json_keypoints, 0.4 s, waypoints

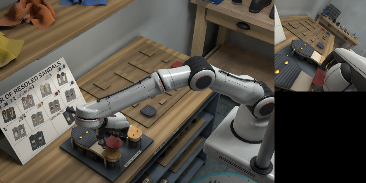R 486 438 945, 1 0 -100, -1 -100 0, 36, tips 21 28 176, 22 107 178, 9 64 89, -15 61 80, -31 60 73. Base. Camera -233 1222 2130, 45 -60 -66, -79 -61 2
{"arm": {"points": [485.3, 438.3, 1064.7, 486.5, 466.2, 944.7, 486.1, 410.1, 944.8], "thumb": [21.4, 28.0, 176.4], "index": [21.5, 106.8, 178.0], "middle": [9.1, 64.0, 88.7], "ring": [-14.7, 60.8, 79.7], "little": [-31.2, 59.6, 72.6]}, "base": [0.0, 0.0, 0.000]}

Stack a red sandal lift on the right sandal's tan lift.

{"arm": {"points": [475.4, 460.8, 1054.1, 476.4, 482.1, 934.3, 476.3, 441.6, 933.9], "thumb": [23.3, 53.8, 170.7], "index": [24.3, 80.4, 172.8], "middle": [9.1, 63.2, 89.2], "ring": [-15.0, 61.3, 79.4], "little": [-30.5, 59.5, 72.5]}, "base": [0.0, -0.1, 0.000]}
